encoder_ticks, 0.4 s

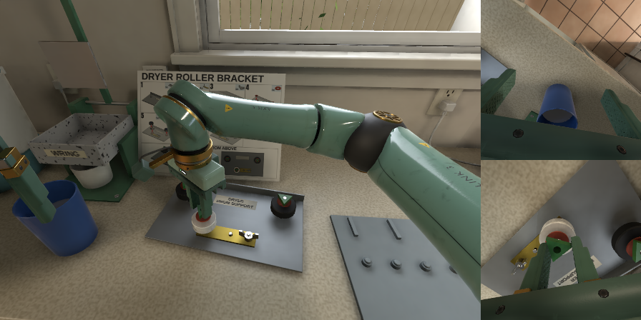R joints 97 18 -81 92 -134 122 -87, 495 -47 985, 0 0 -100, 88 48 0, 27. L joints 130 47 -94 113 159 -122 109, 417 201 1125, 0 0 -100, 0 100 0, 110. Torso joints 281. Base. Head -18 36. Camera 173 -27 1332, 77 -25 -59, -31 -95 0
3157,2256,1127,3095,526,3435,1055,27,3532,2587,978,3335,3855,655,3294,110,281,0,0,2048,1842,2458

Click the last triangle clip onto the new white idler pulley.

3154,2257,1126,3094,525,3432,1055,0,3532,2587,978,3335,3855,655,3293,110,281,0,0,2048,1842,2459
